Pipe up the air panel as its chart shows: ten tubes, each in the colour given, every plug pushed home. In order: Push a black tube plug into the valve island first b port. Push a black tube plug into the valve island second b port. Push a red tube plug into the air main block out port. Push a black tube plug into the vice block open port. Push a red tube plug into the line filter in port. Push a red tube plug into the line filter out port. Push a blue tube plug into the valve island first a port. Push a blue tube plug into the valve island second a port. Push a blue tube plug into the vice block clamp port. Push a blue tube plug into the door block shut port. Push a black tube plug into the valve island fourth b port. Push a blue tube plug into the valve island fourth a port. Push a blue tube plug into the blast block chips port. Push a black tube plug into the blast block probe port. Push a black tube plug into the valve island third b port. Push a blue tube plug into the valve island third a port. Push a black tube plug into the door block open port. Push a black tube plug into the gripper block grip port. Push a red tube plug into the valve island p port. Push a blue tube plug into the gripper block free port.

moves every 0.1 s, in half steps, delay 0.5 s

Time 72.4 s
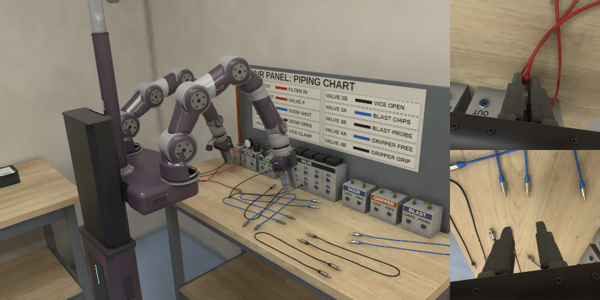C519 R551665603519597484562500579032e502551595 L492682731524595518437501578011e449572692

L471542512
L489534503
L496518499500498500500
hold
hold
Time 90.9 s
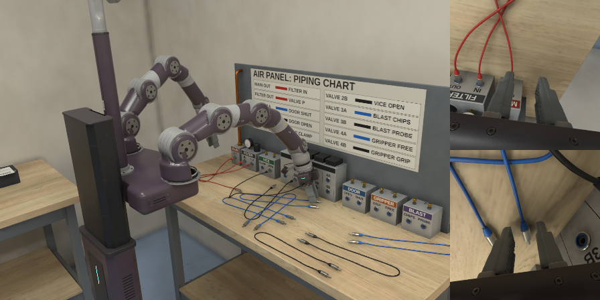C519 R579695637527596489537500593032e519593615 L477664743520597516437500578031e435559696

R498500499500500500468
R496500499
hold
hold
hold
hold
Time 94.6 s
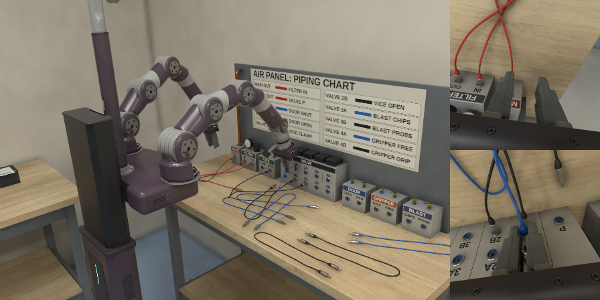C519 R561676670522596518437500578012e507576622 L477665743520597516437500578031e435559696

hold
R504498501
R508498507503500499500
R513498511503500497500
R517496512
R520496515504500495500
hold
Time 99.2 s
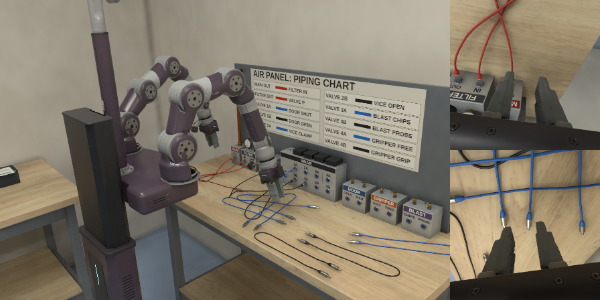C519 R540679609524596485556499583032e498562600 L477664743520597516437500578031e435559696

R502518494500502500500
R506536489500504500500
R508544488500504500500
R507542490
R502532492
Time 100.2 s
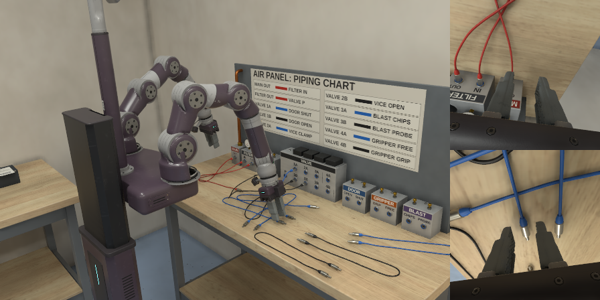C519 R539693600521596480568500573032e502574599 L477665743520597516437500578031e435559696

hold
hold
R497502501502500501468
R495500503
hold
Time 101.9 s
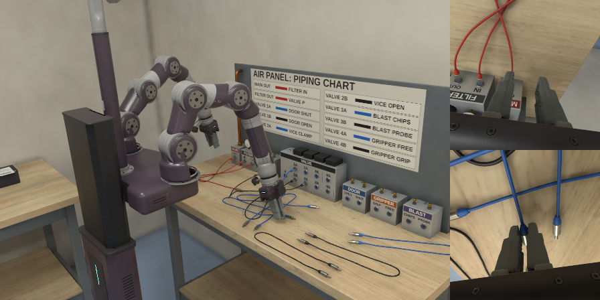C519 R540691602521596482566499575012e502573599 L477665743520597516437500578031e435559696

R533480580504430508500
R531478581501428503500
R531476581502430494500
R531478581504430487500
R534480582508434482500
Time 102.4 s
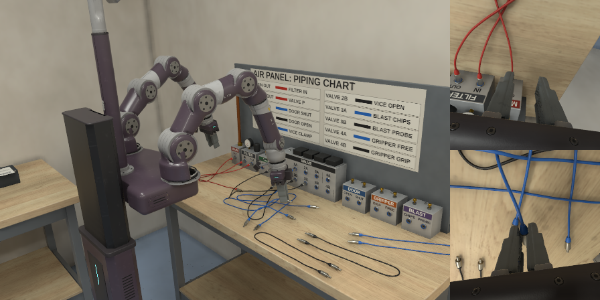C519 R547682617514599495528500596012e508563603 L478665743520597516437500578031e435559696

R538480584511438480500
R541486576509452484500
R540496565507466490500
R535502547
R528506530503494497500
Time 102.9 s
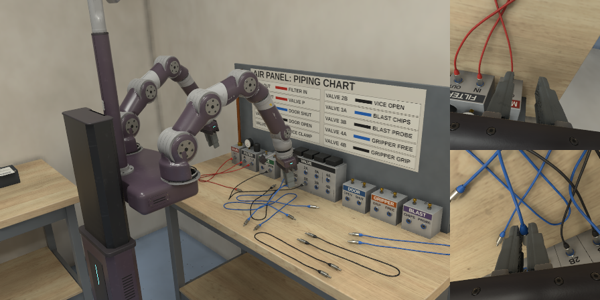C519 R556677639517598506465500594012e509565610 L477665743520597516437500578031e435559696

R515504513
hold
hold
R499498497
R501498498
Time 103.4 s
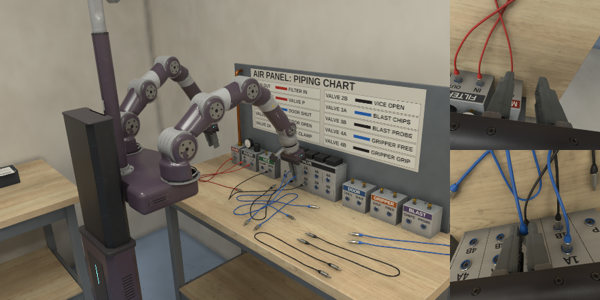C519 R566676656522596518437500578012e511571615 L477665743520597516437500578031e435559696

R506498502
R508496507
R510498507500502500500
R510498507
R511498510
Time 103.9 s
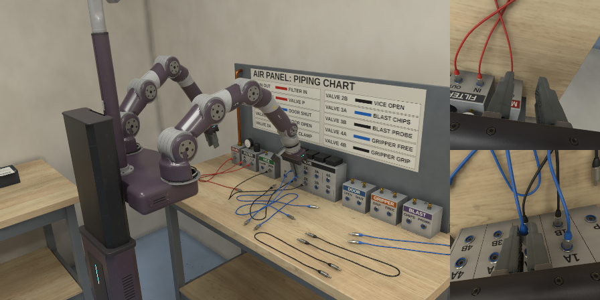C519 R568676657523596519437500577012e512574616 L477664743520597516437500578031e435559696

R510498509
R509496505
hold
hold
R511498506
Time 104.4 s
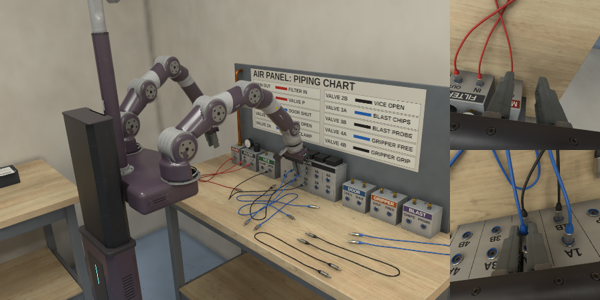C519 R570676659522596518437500578012e513576616 L477665743520597516437500578031e435559696

R514498509503500497500
R517498512
R520496515504500495500
R520496515
R514496509
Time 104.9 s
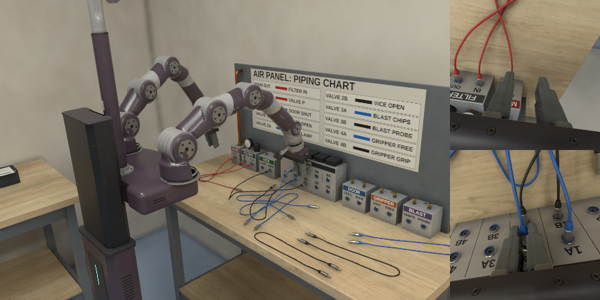C519 R571676660522596518437500578012e513578617 L477665743520597516437500578031e435559696

R511498506
R506498502503500497500
R501498498501500498500
R497498497
R497498497
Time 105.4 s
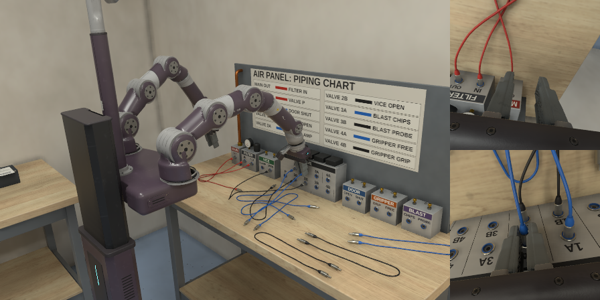C519 R573676661522596518437500578012e514580617 L477664742520597516437500578031e435560696

R497498497500500500500
hold
hold
R497498497500500500520
hold
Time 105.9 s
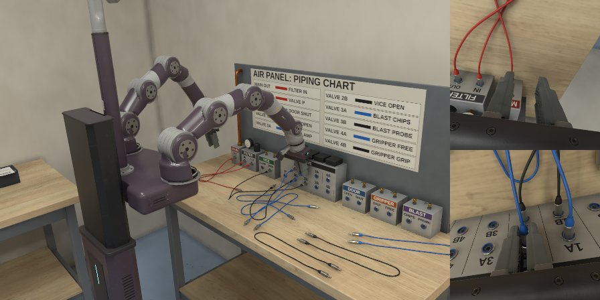C519 R573676661523596518437500578012e514579617 L478665743520597516437500578031e435560696

hold
hold
R497496497
R491482489500502500500
R481466479500506500500
R474462464500516500500
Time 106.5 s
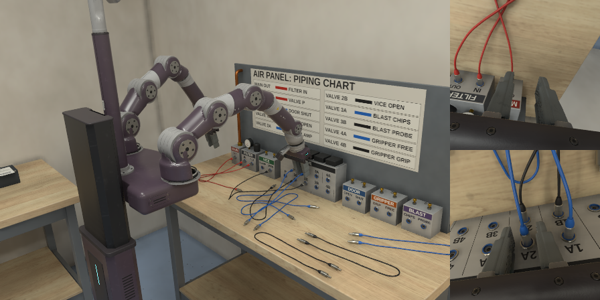C519 R572676661522596518437500578032e514579617 L477665743520597516437500578031e435559696

R469472452500526500500
R468486442501538498500
R469498433501546498500
R467510426501556498500
R465518419501566498500
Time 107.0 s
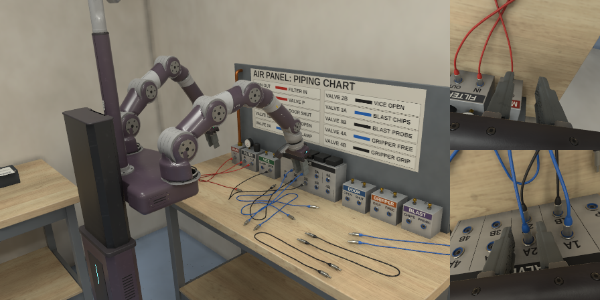C519 R571673659523596518439500579032e512574616 L477665743520597516437500578031e435559696

R466522418501572498500
R464522415499574497500
R462524414497574497500
R462526414497572497500
R462530416497564497500
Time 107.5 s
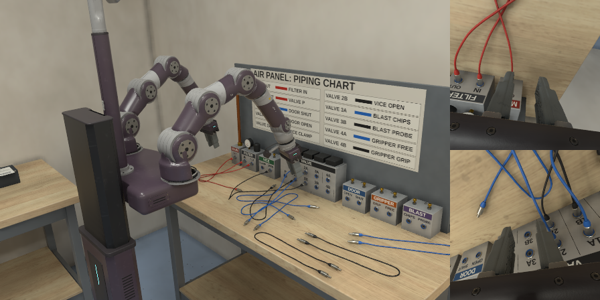C519 R563670644530595509471500596032e507563611 L477665743520597516437500578031e435559696

R465532426497554497500e501518490
R475532448498538499500e509520499
R484530470498524499500
R494518487498512499500
R496506494
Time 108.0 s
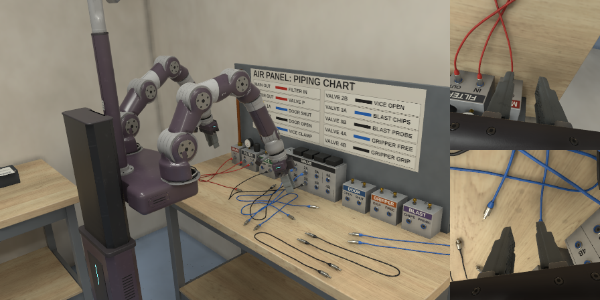C519 R554676622532594489535500594032e502564607 L477665743520597516437500578031e435559696

hold
hold
R503510497500512500500
R508524496500526500500
R508530494500536500500
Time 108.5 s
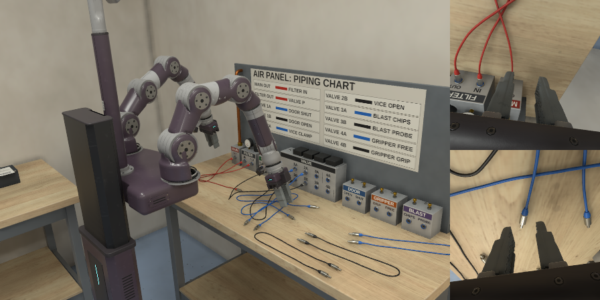C519 R548684611528593478562500578032e503568605 L477665743520597516437500578031e435559696

R508530494500538500500
R506528494502528501500
R504524495503514499500
R502520494501504498500
R501516496
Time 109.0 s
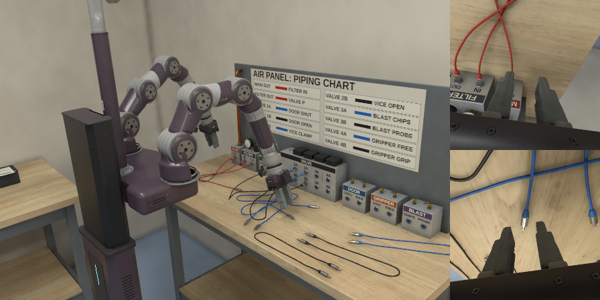C519 R549687610526593475569500572032e505571606 L477664743520597516437500578031e435559696

R501512498500500500500
R501508498
R499504497
hold
hold
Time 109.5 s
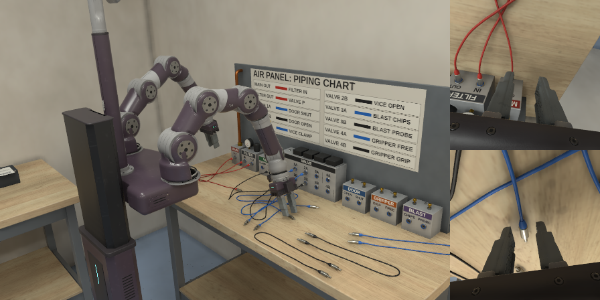C519 R551694609520593471583500556032e509579608 L477664743520597516437500578031e435559696

R497500501500500500468
hold
R499502502
hold
hold
hold
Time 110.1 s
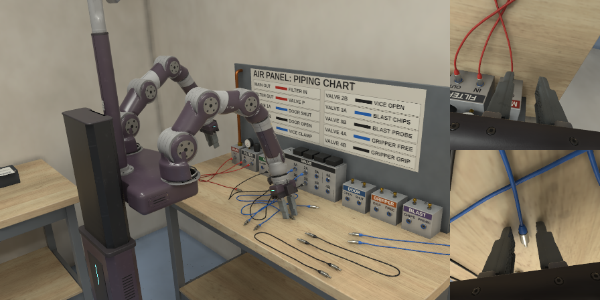C519 R551696609520593470583500556032e510581608 L477665743520597516437500578031e435559696

hold
R496478501
R493456508500496500500
R487442527500488500500
R478446548500480500500
R469458570500472500500
R463470589500464500500
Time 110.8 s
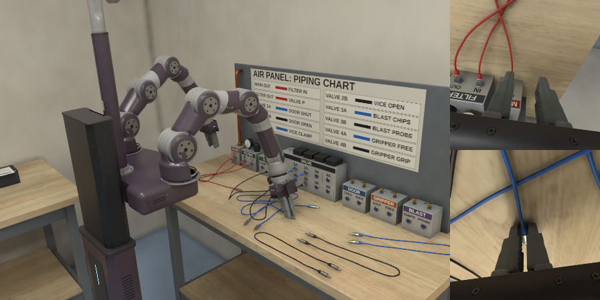C519 R551696609520593470583500556012e510581608 L477665743520597516437500578031e435559696

R458476604499456502500
R454478616501448503500
R451480619502442501500
R451480619502438501500
R451480621502434501500
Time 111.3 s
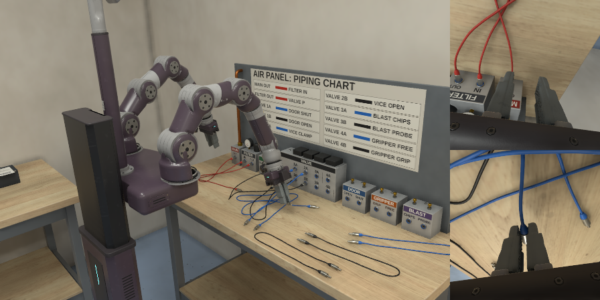C519 R547684619524593473574500567012e502571612 L477664743520597516437500578031e435559696

R451478621502432501500
R449480620502434501500
R448480622502434501500
R451480619502438501500
R454480618502442501500
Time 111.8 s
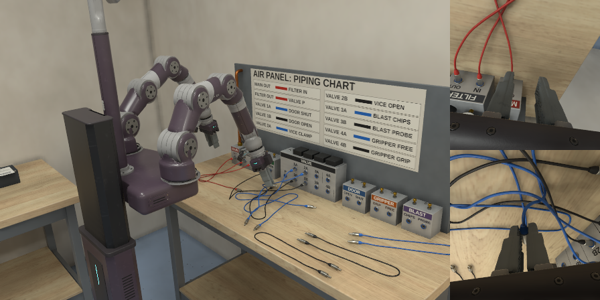C519 R535679649534593487535501594012e490569623 L477665743520597516437500578031e435559696

R470486606502450501500
R491496594502458501500
R517510579504466501500
R537524562504472499500
R539546542503476499500
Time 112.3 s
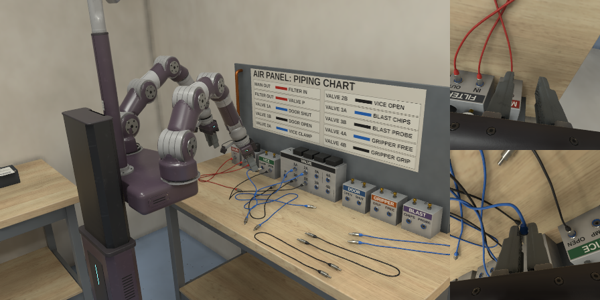C519 R522674681535593508477501597012e481569632 L477665743520597516437500578031e435559696

R529562526503480499500
R517558512
R506542502
R501522498
hold
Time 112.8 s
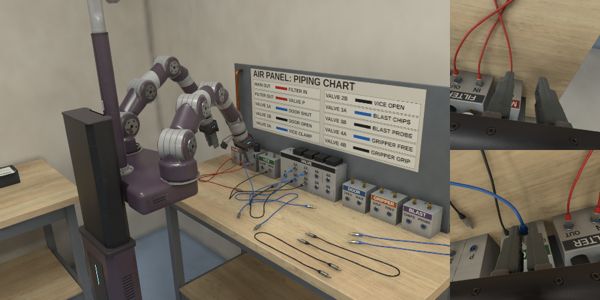C519 R522675705529594519444500583012e482581641 L477665743520597516437500578031e435559696

hold
hold
hold
hold
R501498496
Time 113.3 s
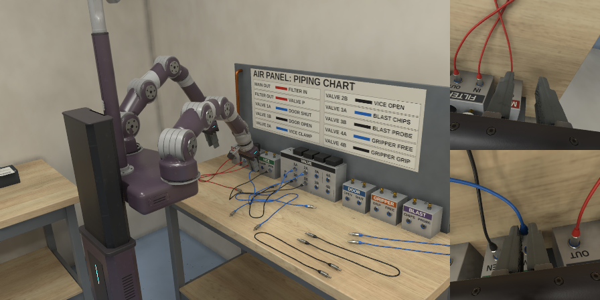C519 R526688709528593523437500578012e485594643 L477665743520597516437500578031e435559696

hold
R501498496
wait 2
R504498501
R509498505500498500500
R514498509
R518498510
R516498509
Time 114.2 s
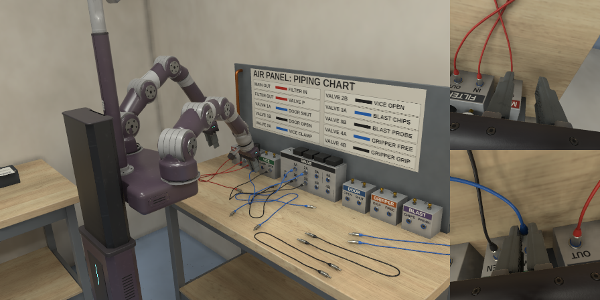C519 R526688708528593523437500578012e486594643 L477665743520597516437500578031e435559696

R512498508
hold
hold
R502496501503500499500
hold
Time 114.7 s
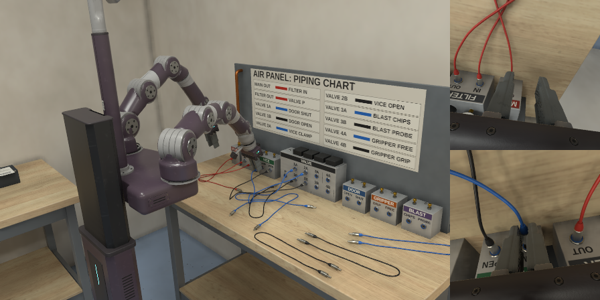C519 R529688711527594522436500577012e487598643 L477665743520597516437500578031e435559696

hold
R507496504503500499500
R514498509503500497500
R519496514
R522496517506500496500
